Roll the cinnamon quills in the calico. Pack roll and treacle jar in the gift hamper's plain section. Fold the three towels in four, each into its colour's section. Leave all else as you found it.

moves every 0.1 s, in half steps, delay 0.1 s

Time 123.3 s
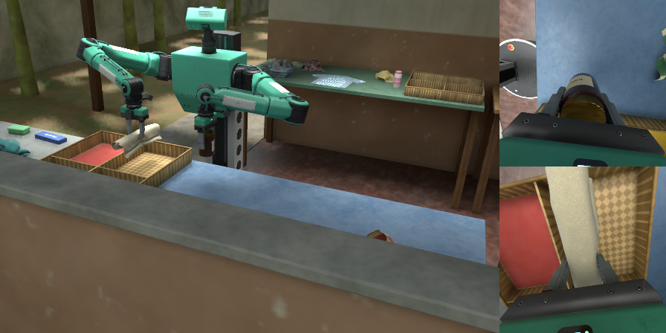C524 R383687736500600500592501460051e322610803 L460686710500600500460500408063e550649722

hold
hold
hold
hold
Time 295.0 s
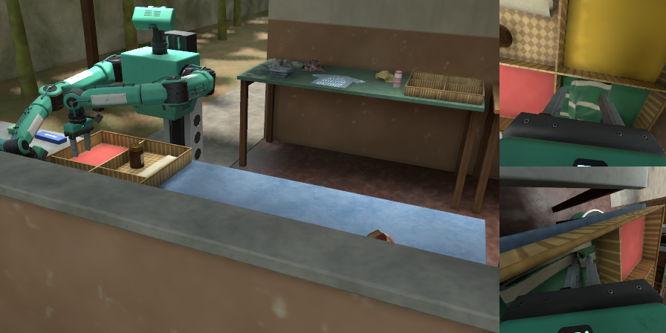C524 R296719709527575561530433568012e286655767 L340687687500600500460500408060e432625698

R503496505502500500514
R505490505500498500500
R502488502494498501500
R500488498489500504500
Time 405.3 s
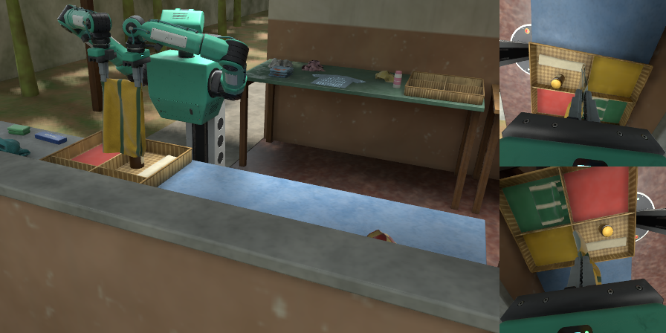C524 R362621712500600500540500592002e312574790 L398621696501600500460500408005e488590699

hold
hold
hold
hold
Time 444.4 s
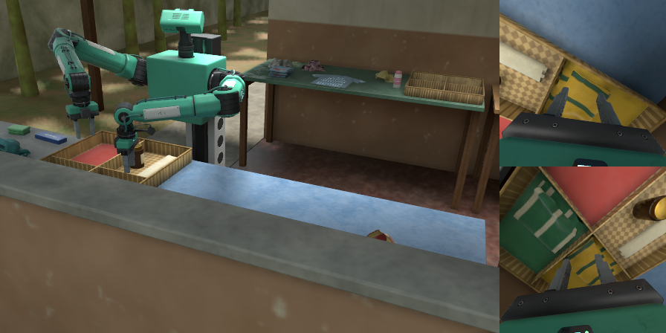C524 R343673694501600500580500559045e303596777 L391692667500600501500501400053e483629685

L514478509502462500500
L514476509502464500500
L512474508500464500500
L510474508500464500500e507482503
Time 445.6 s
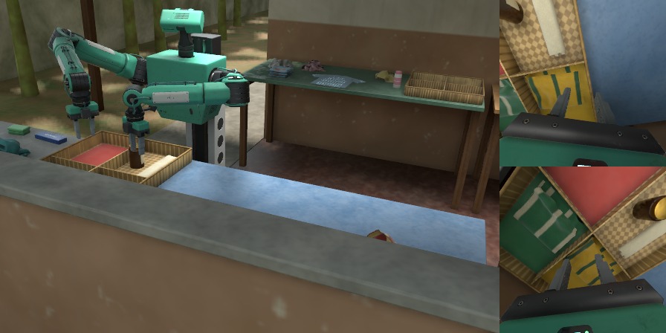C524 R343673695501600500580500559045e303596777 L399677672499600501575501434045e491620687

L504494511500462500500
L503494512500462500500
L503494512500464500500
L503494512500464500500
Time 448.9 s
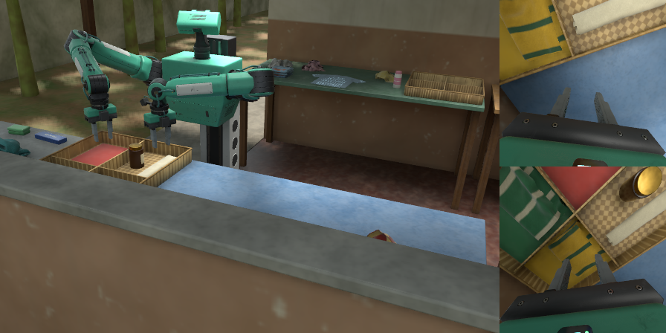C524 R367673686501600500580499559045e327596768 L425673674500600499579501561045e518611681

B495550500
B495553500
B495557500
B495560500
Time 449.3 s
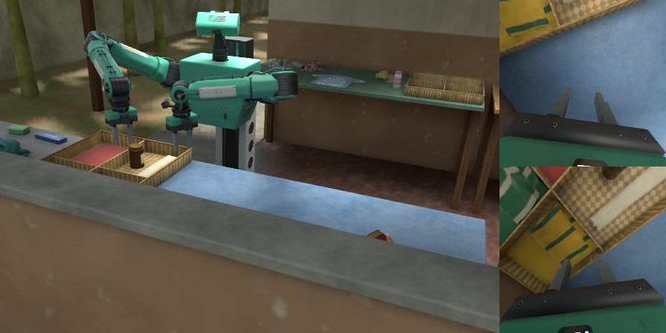C524 R389673679501600500580500559045e350596761 L447673667500600499579501561045e541611674

B494563500
B494565500
B494568500
B493570500
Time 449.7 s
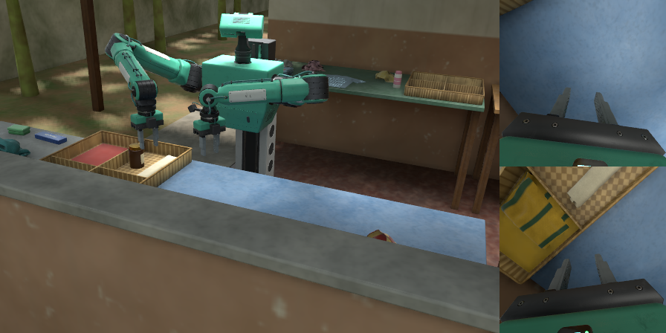C524 R416673670501600500580500559045e377596752 L474673658500600499579501561045e568611665

B493571500
B493573500
B493573500
B493574500
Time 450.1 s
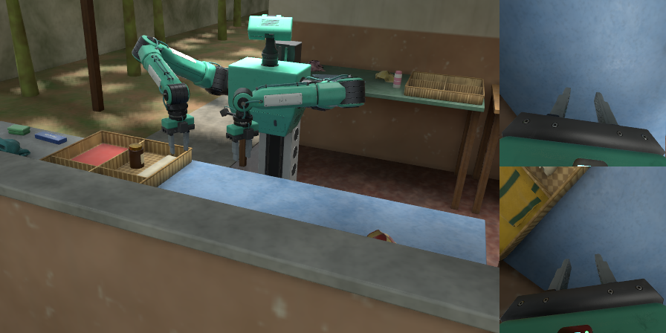C524 R447673659501600500581500559045e407596741 L505673647499600500579501561045e598611654

B493573500
L500498502 B493574500
B493573500
B493572500
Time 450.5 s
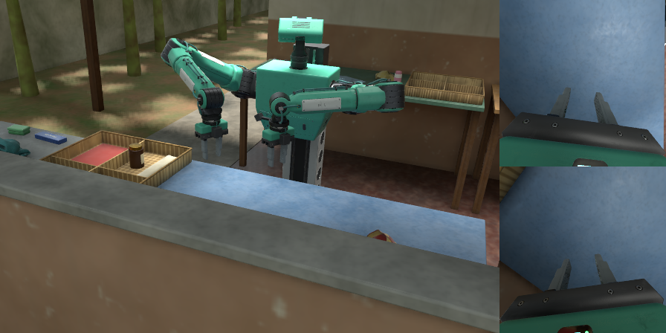C524 R477673649500600500581500559045e438596731 L536673637499600500579501561045e629611644

B494572500
B494570500
B494567500
B494565500
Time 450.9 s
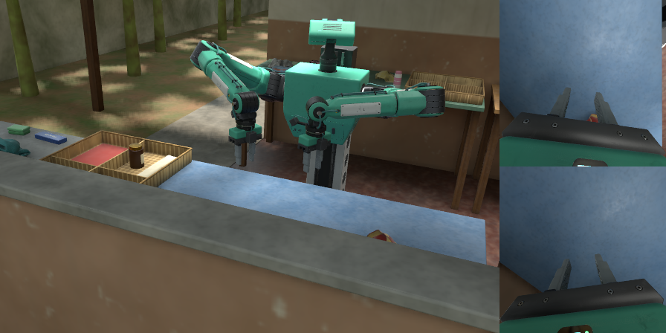C524 R507673638500600500581500559045e467596721 L565673626499600500579501561045e658611634

B494562500
B494560500
B494557500
B495554500
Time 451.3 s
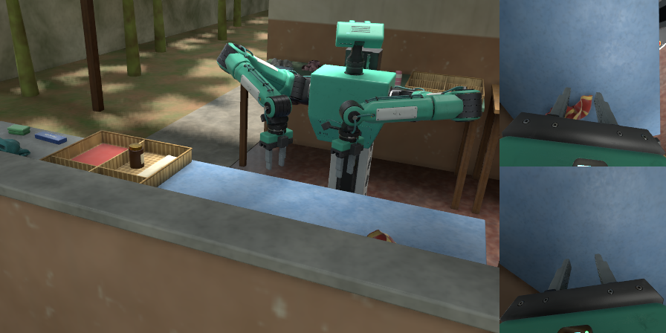C524 R532673630500600500581500559045e492596712 L590673618499600500579501561045e683611625

B495551500
B496547500
B496543500
B496538500
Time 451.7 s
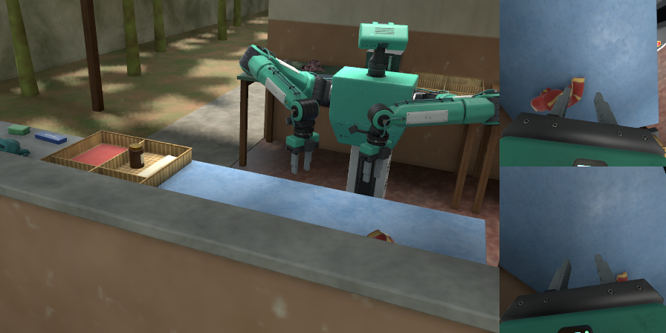C524 R552673623500600500581500559045e512596706 L610673611499600500579501561045e703611618

B497533500
R499498504500500500500 B498529500
B498524500
B498519500
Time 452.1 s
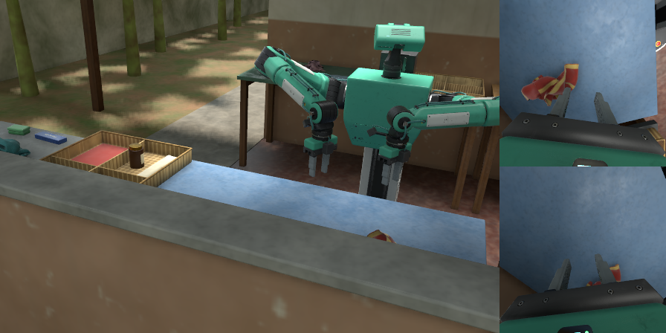C524 R564673619500600500581500559045e525596701 L623673607499600500579501561045e716611614

B498514500
B499510500
R497498503
hold
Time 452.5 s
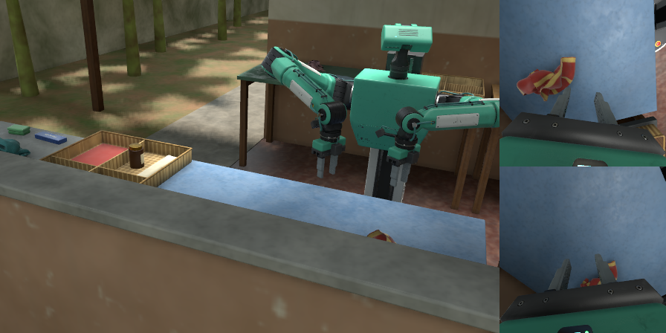C524 R569673618500600500581500559045e529596700 L627673606499600500579501561045e720611613

hold
hold
hold
hold
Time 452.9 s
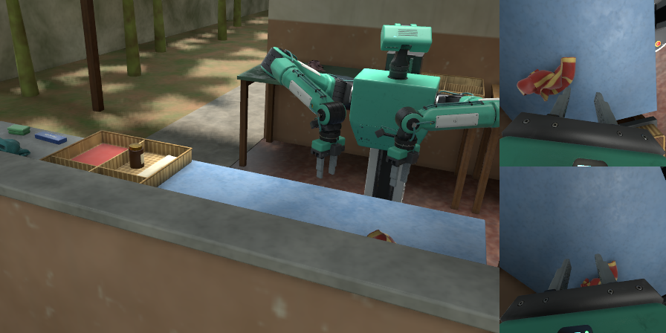C524 R568673618500600500581500559045e529596700 L627673606499600500579501561045e720611613

hold
hold
L485534499500494500500
L468568495500488500500
L461578492500488500500
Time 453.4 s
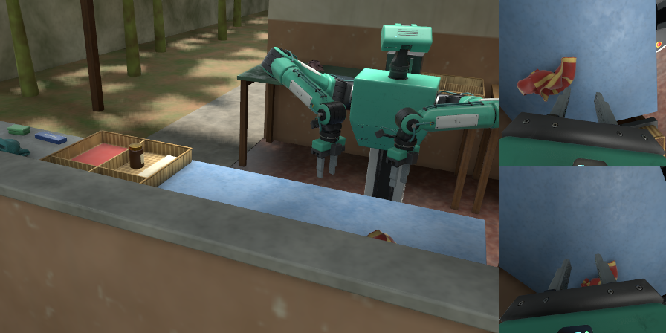C524 R568673618500600500581500559045e529596700 L625678605499600500577501564045e716614611

L463574492500488500500e453534490
L464574495500486500500
L464572495500486500500
L464576494500488500500
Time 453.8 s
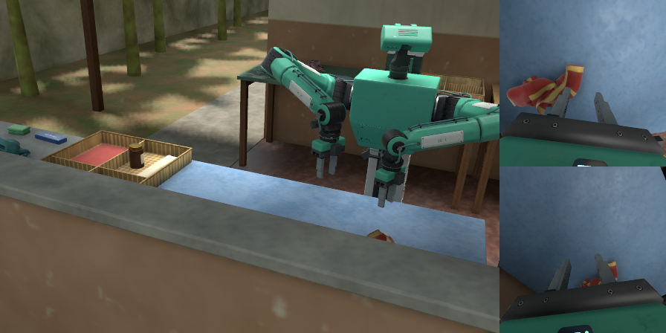C524 R568673618500600500581500559045e529596700 L616695603500600500570500571045e706622609

L467572491498488500500
L481544496
hold
hold
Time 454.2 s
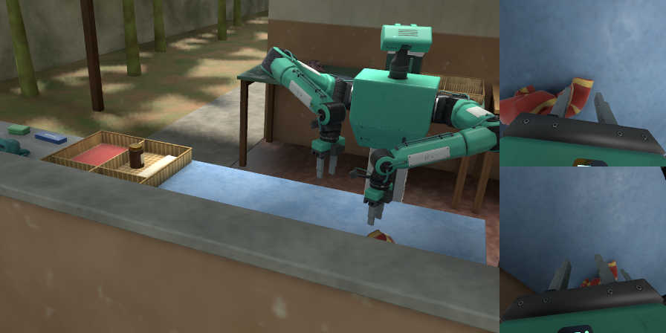C524 R568673617500600500581499559045e529596700 L610708602501600500565500576045e700628609

L502496502500500502500
L502500500500500502493e496498501
L504514501
L507524503500498500493
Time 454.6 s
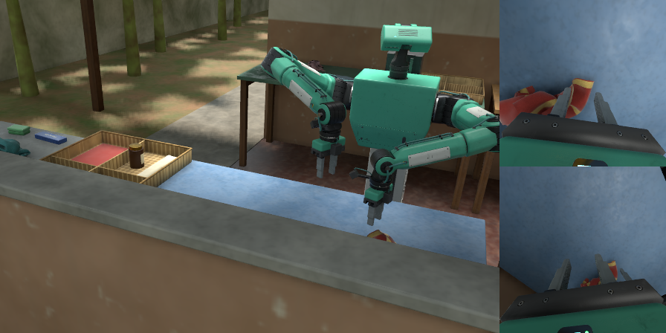C524 R568673618500600500581500559045e529596700 L610708602500600500565500576038e700628609

L511532502
L511532502500500500493
L509532502
L509530502500500502493
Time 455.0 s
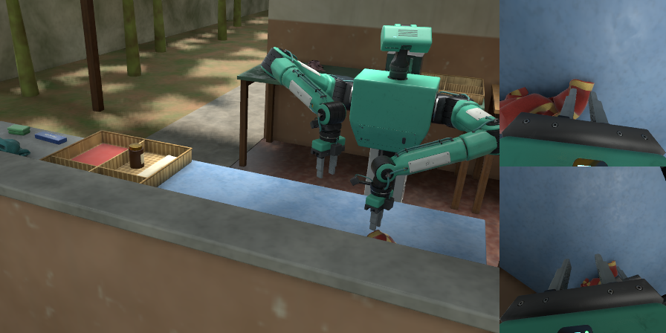C524 R568673618500600500581500559045e529596700 L612715602500600500565500576024e701632608

L506522501
L502516502498500500495
L500512502
L500512502
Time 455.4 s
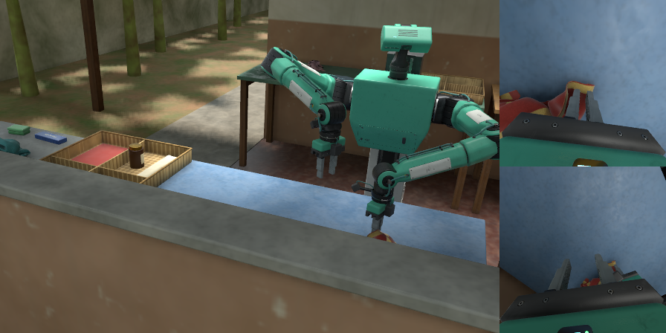C524 R568673618500600500581500559045e529596700 L613720602499600500565501576012e701634608

L500512502
L500510500
L496504493500498500500
L491500488
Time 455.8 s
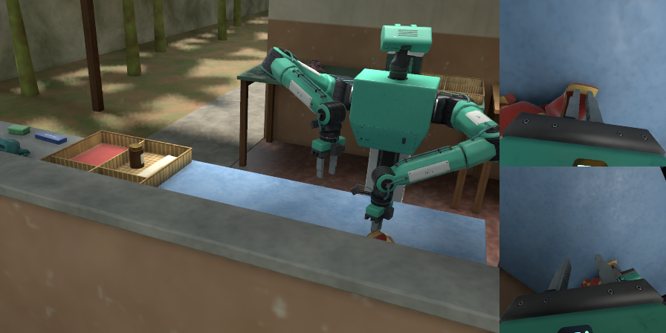C524 R568673618500600500581500559045e529596700 L613723601499600500565501576012e700636608

L488498484500498500500e482502502
L486498483500496500500
L486498483
L488498484500498500500
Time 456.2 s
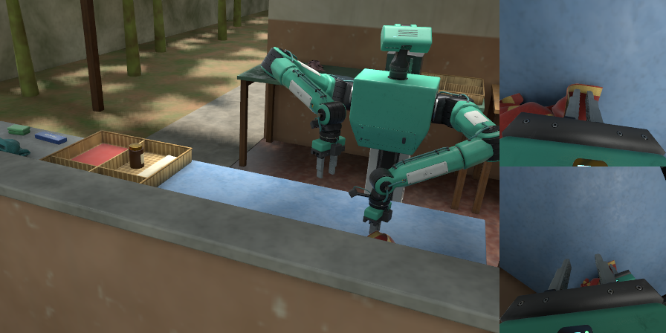C524 R568673618500600500581500559045e529596700 L610723598499600500563500578012e697637609

L490498482500498500500
L488498482500496500500
L488498482
L488498484498498500500
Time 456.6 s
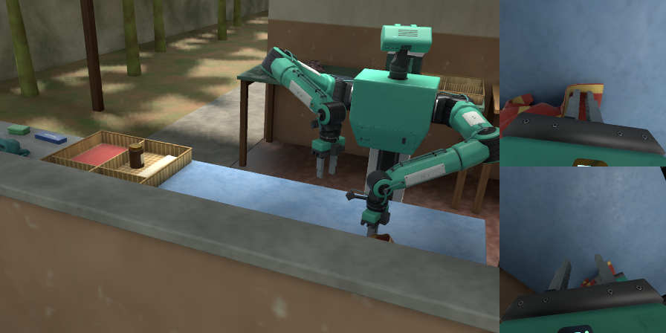C524 R568673618500600500581500559045e529596700 L607723593500600500561500579012e694638609

L494498491
hold
hold
hold
L500498500
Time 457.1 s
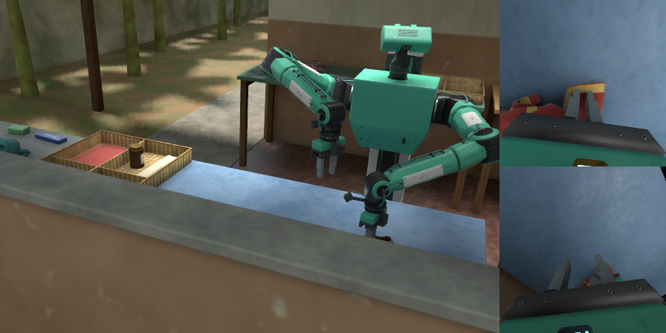C524 R568673618500600500581500559045e529596700 L606723592500600500561501579012e693638609

hold
L500498498500496500500
L496498493500492500500
L494498489500488500500
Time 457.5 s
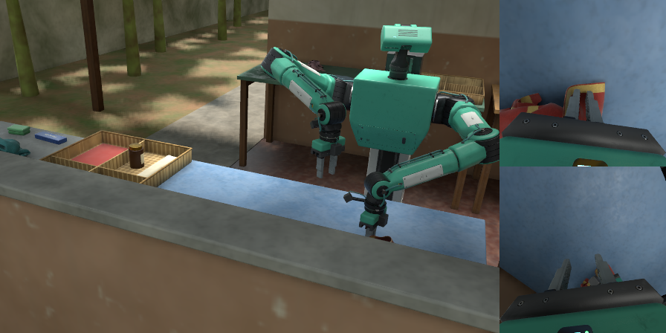C524 R568673618500600500581500559045e529596700 L605723590500600500558500581012e692639609

L494500489500486500500
L496500491500490500500
hold
hold
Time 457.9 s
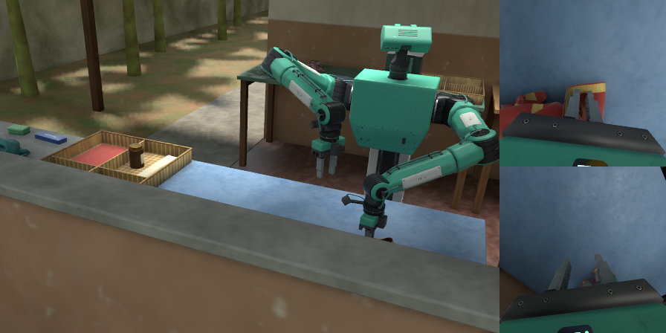C524 R568673618500600500581500559045e529596700 L604723588500600500552500585012e691639610

hold
hold
hold
L502498500
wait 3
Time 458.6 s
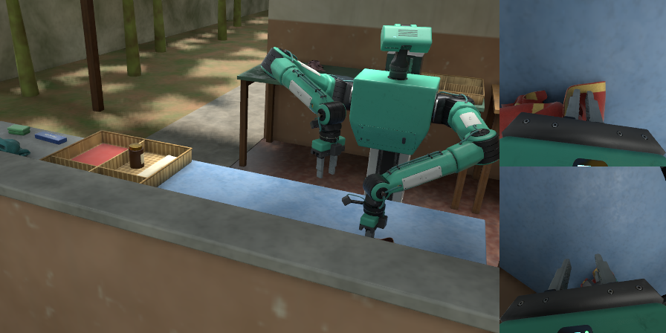C524 R568673618500600500581500559045e529596700 L604723588500600500553500585012e691639609

hold
L503492503500498500500
L503484505500496500500e496488501
L501480504500494500500
L499480504500492500517
L498486509500482500500
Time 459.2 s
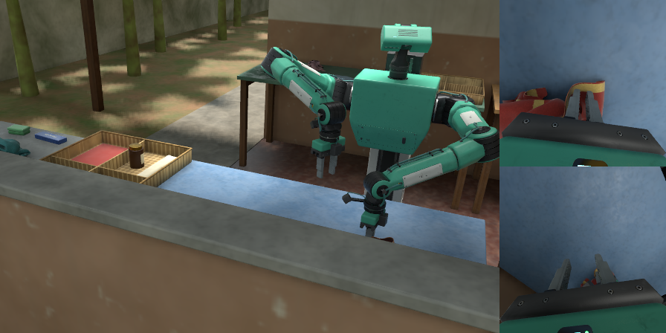C524 R568673618500600500581500559045e529596700 L604720589500600500549500587012e691636610

L495490515500472500529
L494490518500468500500
L494488518500468500500
L496492511500480500500
